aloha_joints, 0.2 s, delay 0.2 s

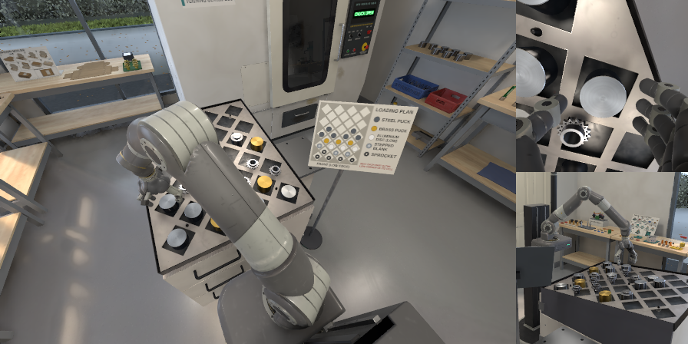R joints -27 38 0 92 -19 51 -42, 624 268 96, 12 -1 -99, 50 86 6, 96, tips 0 -60 176, 30 58 178, 0 59 178, -30 58 178. Torso joints 827. Base. Head -27 48. Camera 11 121 797, 60 -31 -74, -45 -89 0
[-0.464, 0.663, 0.007, 1.613, -0.326, 0.890, -0.740, 0.63, 0.000, -0.060, 0.176, 0.030, 0.058, 0.178, 0.000, 0.059, 0.178, -0.030, 0.058, 0.178, 0.827, 0.000, 0.000, 0.000, -0.472, 0.833]

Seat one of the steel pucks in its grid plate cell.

[-0.459, 0.699, 0.010, 1.605, -0.317, 0.852, -0.730, 0.55, 0.000, -0.051, 0.176, 0.030, 0.050, 0.178, 0.000, 0.051, 0.178, -0.030, 0.050, 0.178, 0.827, 0.000, 0.000, 0.000, -0.471, 0.833]
